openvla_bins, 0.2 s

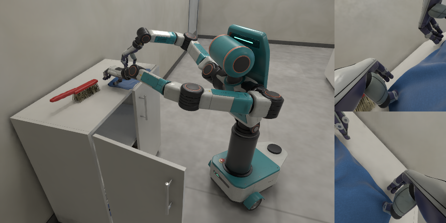R -245 -291 1425, 0 84 54, -99 -6 10, 32, tips 15 24 122, 21 72 124, 4 71 123, -12 69 120, -27 71 108. L -311 -177 1241, -51 51 69, 69 72 -2, 32, tips 14 -25 121, 21 -72 124, 4 -72 123, -12 -71 119, -28 -71 108. Camera 1350, 0 -84 -54

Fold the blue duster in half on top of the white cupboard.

126 128 128 128 128 128 131 128 125 128 128 131 128 128 131 128 128 131 128 127 133 127 127 126 128 128 128 128 133 128 132 128 128 124 128 128 125 128 128 124 128 128 123 128
